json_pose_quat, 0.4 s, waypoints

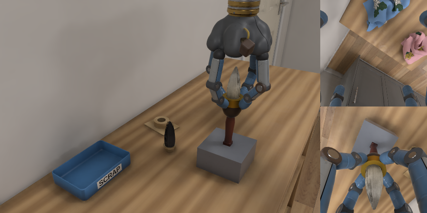R 567 -187 187, 0 0 -100, 98 -18 0, 39, tips 0 -29 178, 29 -1 177, 2 29 178, -29 2 178. L 675 516 296, 0 0 -100, 0 -100 0, 195, tips 0 110 179, 110 0 179, 0 -110 179, -110 0 179. Camera 296 336 461, 61 -64 -46, -73 -68 -2
{"right": {"position": [0.567, -0.187, 0.187], "rotation": [0.001, 0.770, 0.639, 0.000], "gripper": 0.039, "thumb": [0.000, -0.029, 0.178], "index": [0.029, -0.001, 0.177], "middle": [0.002, 0.029, 0.178], "ring": [-0.029, 0.002, 0.178]}, "left": {"position": [0.675, 0.516, 0.296], "rotation": [0.001, 1.000, 0.000, -0.001], "gripper": 0.195, "thumb": [0.000, 0.110, 0.179], "index": [0.110, 0.000, 0.179], "middle": [0.000, -0.110, 0.179], "ring": [-0.110, 0.000, 0.179]}}

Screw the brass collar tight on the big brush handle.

{"right": {"rotation": [0.001, 0.787, 0.617, -0.001], "gripper": 0.024, "thumb": [0.000, -0.010, 0.168], "index": [0.003, 0.003, 0.163], "middle": [-0.003, 0.001, 0.163], "ring": [-0.002, -0.003, 0.163]}, "left": {"rotation": [0.000, 1.000, 0.000, -0.001]}}
